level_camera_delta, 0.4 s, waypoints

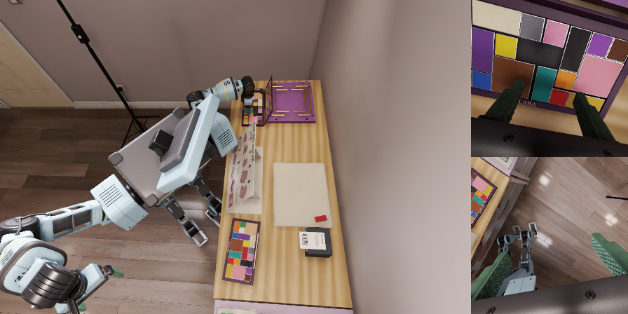R -438 780 42, 0 100 0, -73 0 -69, 110. L -8 1261 1102, 0 100 1, -4 1 -100, 68. Base. Camera 1310, -6 86 51, 100 7 0

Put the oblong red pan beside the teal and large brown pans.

R500500500 L559406408499510500500 B500500500
